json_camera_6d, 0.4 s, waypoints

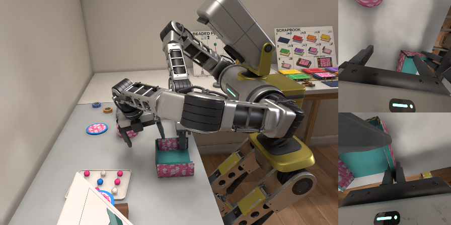R 47 114 888, 3 89 45, -5 -45 89, 9. L -81 93 869, 25 75 61, 96 -25 -8, 110. Base. Camera 1321, -3 -90 -44
{"right": {"position": [0.047, 0.114, 0.888], "rotation": [-0.998, 0.046, -0.033, -0.051, -0.449, 0.892], "gripper": 0.009}, "left": {"position": [-0.081, 0.093, 0.869], "rotation": [-0.098, -0.609, 0.787, 0.964, -0.254, -0.077], "gripper": 0.110}, "base": [0.000, 0.000, 0.000]}

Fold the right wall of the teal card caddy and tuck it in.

{"right": {"position": [0.047, 0.123, 0.892], "rotation": [-0.998, 0.048, -0.032, -0.050, -0.453, 0.890], "gripper": 0.007}, "left": {"position": [-0.081, 0.108, 0.876], "rotation": [-0.097, -0.609, 0.787, 0.964, -0.255, -0.078], "gripper": 0.110}, "base": [0.000, 0.000, 0.000]}
